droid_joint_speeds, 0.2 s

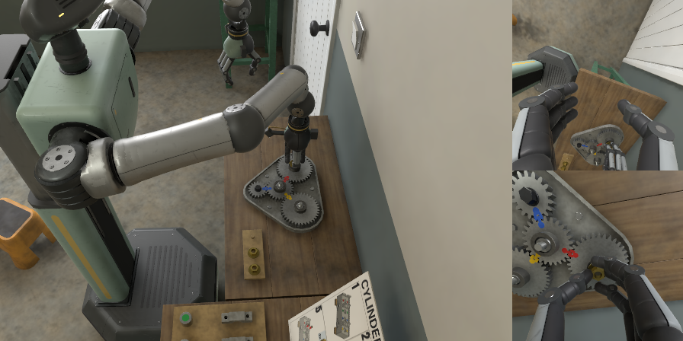R joints 98 -9 -113 63 -72 18 76, 564 81 63, 0 0 -100, 4 100 0, 16, tips 0 -16 144, 23 0 143, 0 18 147, -23 1 143. L joints 137 66 -127 129 -84 18 -13, 400 339 192, 0 0 -100, 95 31 0, 60, tips 0 40 145, 23 -38 147, 0 -38 147, -23 -38 147. Torso joints 695. Base. Camera 432 -778 1093, 1 62 -78, 100 -2 -1

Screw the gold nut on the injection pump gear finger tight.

[-0.15, 0.01, 0.04, -0.09, 0.00, -0.10, 1.65, 0.99, 0.000, 0.000, 0.000, 0.000, 0.000, 0.000, 0.000, 0.000, 0.000, 0.000, 0.000, 0.000, -0.11, 0.01, -0.06, 0.02, 0.10, -0.14, 0.02, 0.53, 0.000, 0.000, 0.000, 0.000, 0.000, 0.000, 0.000, 0.000, 0.000, 0.000, 0.000, 0.000, 0.055, 0.000, 0.000, 0.00]
